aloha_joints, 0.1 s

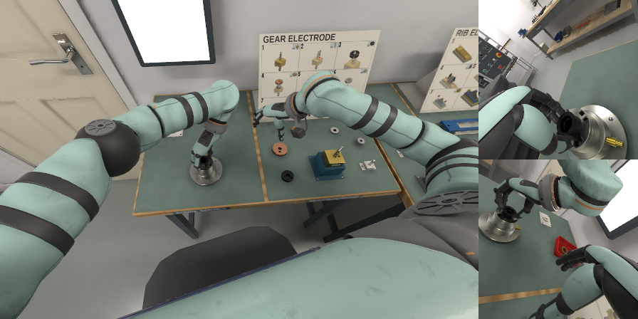R joints 25 62 -26 126 79 -79 40, 414 -224 973, 0 0 -100, 82 57 0, 76, tips 13 -5 105, 20 84 105, 5 84 106. L joints 83 -2 -85 43 151 -144 -110, 412 -20 901, -3 3 -100, 65 -76 -4, 27, tips 9 -20 104, 19 -62 106, 5 -58 105. Torso joints 313. Base. Head -17 56. Camera 88 -25 1426, 48 -16 -86, -30 -96 1
[1.441, -0.041, -1.490, 0.748, 2.634, -2.519, -1.927, 0.34, 0.009, -0.020, 0.104, 0.019, -0.062, 0.106, 0.005, -0.058, 0.105, 0.429, 1.081, -0.446, 2.191, 1.378, -1.372, 0.692, 0.95, 0.013, -0.005, 0.105, 0.020, 0.084, 0.105, 0.005, 0.084, 0.106, 0.313, 0.000, 0.000, 0.000, -0.300, 0.978]

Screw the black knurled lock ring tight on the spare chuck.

[1.442, -0.042, -1.490, 0.741, 2.629, -2.524, -1.933, 0.36, 0.010, -0.018, 0.104, 0.019, -0.063, 0.106, 0.005, -0.058, 0.105, 0.429, 1.082, -0.446, 2.191, 1.379, -1.371, 0.691, 0.95, 0.013, -0.005, 0.105, 0.020, 0.084, 0.105, 0.005, 0.085, 0.106, 0.313, 0.000, 0.000, 0.000, -0.298, 0.978]
